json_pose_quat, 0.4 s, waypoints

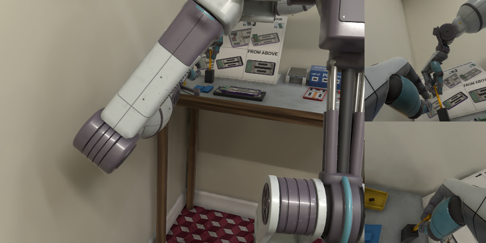R 750 322 936, 4 5 -100, 60 79 6, 0, tips 21 46 153, 26 69 155, 9 56 79. L 608 362 906, 88 -31 -36, -41 -10 -91, 0, tips 22 -45 154, 25 -71 155, 9 -55 93. Base. Camera -818 214 1254, 92 13 -37, 15 -99 3
{"right": {"position": [0.750, 0.322, 0.936], "rotation": [0.010, 0.320, 0.947, 0.029], "gripper": 0.000, "thumb": [0.021, 0.046, 0.153], "index": [0.026, 0.069, 0.155], "middle": [0.009, 0.056, 0.079]}, "left": {"position": [0.608, 0.362, 0.906], "rotation": [0.270, -0.551, 0.613, -0.498], "gripper": 0.000, "thumb": [0.022, -0.045, 0.154], "index": [0.025, -0.071, 0.155], "middle": [0.009, -0.055, 0.093]}, "base": [0.000, 0.000, 0.000]}

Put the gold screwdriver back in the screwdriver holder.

{"right": {"rotation": [0.010, 0.320, 0.947, 0.028], "thumb": [0.025, 0.065, 0.147], "index": [0.028, 0.049, 0.147]}, "left": {"position": [0.609, 0.362, 0.905], "gripper": 0.001, "index": [0.024, -0.071, 0.156]}}
